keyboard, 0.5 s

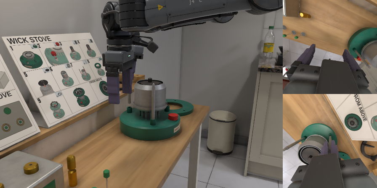R -51 197 944, -11 99 -9, -65 0 76, 11. L -57 188 659, 0 100 0, 27 0 96, 94. Base. Camera 400, 0 27 96, 100 0 0

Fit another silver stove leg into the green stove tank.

R> d1 f9 s3 x11
